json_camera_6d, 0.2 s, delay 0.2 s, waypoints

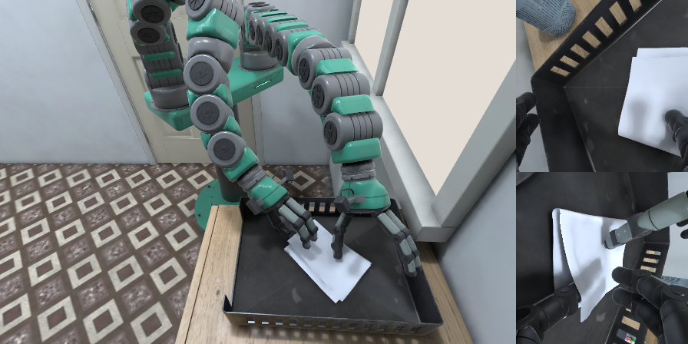R 92 138 548, 64 77 -2, 38 -34 -86, 21, tips 0 -21 145, 12 18 147, -12 17 146. L 210 159 495, 16 99 2, -63 9 77, 126, tips 0 72 145, 12 -71 146, -12 -71 147. Camera 1326, -7 -73 -68
{"right": {"position": [0.092, 0.138, 0.548], "rotation": [0.669, -0.539, 0.511, 0.380, -0.343, -0.859], "gripper": 0.021, "thumb": [0.000, -0.021, 0.145], "index": [0.012, 0.018, 0.147], "middle": [-0.012, 0.017, 0.146]}, "left": {"position": [0.210, 0.159, 0.495], "rotation": [-0.758, 0.132, -0.639, -0.633, 0.087, 0.769], "gripper": 0.126, "thumb": [0.000, 0.072, 0.145], "index": [0.012, -0.071, 0.146], "middle": [-0.012, -0.071, 0.147]}}

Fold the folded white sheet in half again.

{"right": {"position": [0.069, 0.134, 0.555], "rotation": [0.669, -0.539, 0.511, 0.380, -0.343, -0.859], "gripper": 0.022, "thumb": [0.000, -0.021, 0.145], "index": [0.012, 0.018, 0.147], "middle": [-0.012, 0.018, 0.146]}, "left": {"position": [0.210, 0.159, 0.495], "rotation": [-0.758, 0.133, -0.638, -0.632, 0.089, 0.769], "gripper": 0.126, "thumb": [0.000, 0.073, 0.146], "index": [0.012, -0.071, 0.146], "middle": [-0.012, -0.071, 0.147]}}
